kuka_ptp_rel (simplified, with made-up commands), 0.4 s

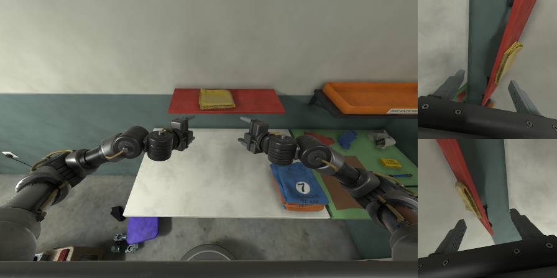R joints 40 40 -50 128 -32 -60 4, 572 -142 1171, 83 36 -42, -46 4 -89, 85. L joints 53 32 -65 123 -32 -66 10, 583 71 1170, 82 -36 -44, 46 -4 89, 85. Torso joints 922. Base. Head 0 49. Camera 129 0 1615, 66 0 -75, 0 -100 0

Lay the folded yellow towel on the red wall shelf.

R: PTP_REL {A1 -6.70, A2 3.90, A3 2.24, A4 5.36, A5 6.05, A6 -0.35, A7 -5.66}
R: GRIP(92.3)
L: PTP_REL {A1 -4.58, A2 4.05, A3 -0.14, A4 6.33, A5 7.48, A6 -2.44, A7 -6.70}
L: GRIP(92.3)
